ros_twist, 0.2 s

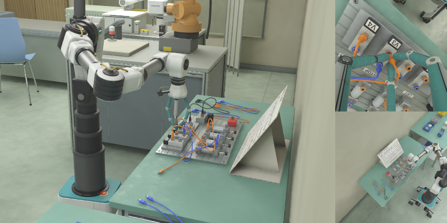R 479 -154 85, 0 7 -100, -2 100 7, 8, tips 0 -11 199, 9 5 199, -9 5 199. Base. Camera 730 -1800 787, -16 92 -36, 98 19 3

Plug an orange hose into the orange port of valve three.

twist: {linear: {x: 0.002, y: -0.014, z: 0.000}, angular: {x: -0.23, y: -0.04, z: 0.00}}
gripper: {position: 0.000}
thumb: {thumb_x: 0.000, thumb_y: 0.000, thumb_z: 0.000}
index: {index_x: 0.000, index_y: 0.000, index_z: 0.000}
middle: {middle_x: 0.000, middle_y: 0.000, middle_z: 0.000}
cmd_vel: {linear: {x: 0.000, y: 0.000}, angular: {z: 0.00}}
